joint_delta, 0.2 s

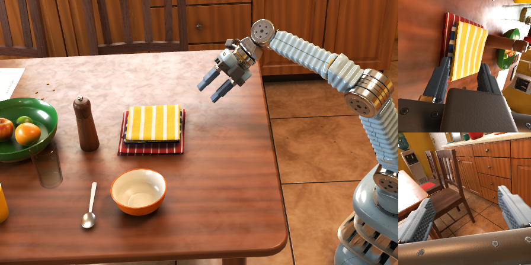R joints 52 -59 4 133 76 61 97, 307 -278 200, 98 18 -7, 18 -98 -8, 94. L joints 8 6 7 77 114 -72 -38, 516 516 148, 34 70 -63, 48 45 76, 44. Torso joints 217. Camera -478 1533 1195, 55 -54 -64, -72 -69 -4

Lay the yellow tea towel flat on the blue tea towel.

done
